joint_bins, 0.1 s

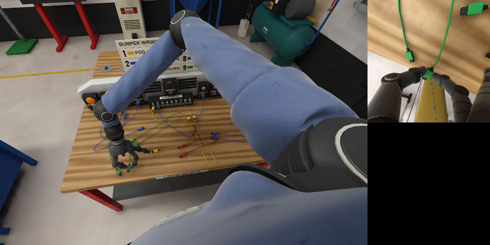R joints 87 15 -123 103 -53 3 -94, 573 42 921, -22 10 -97, -2 -100 -10, 65, tips 0 -16 174, 15 126 155, -15 17 178. Torso joints 947. Base. Head -30 53. Camera 123 -42 1755, 52 -31 -80, -51 -86 0

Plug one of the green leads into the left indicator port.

127 129 129 127 128 128 132 82 128 128 128 128 128 128 128 128 128 128 128 128 128 128 128
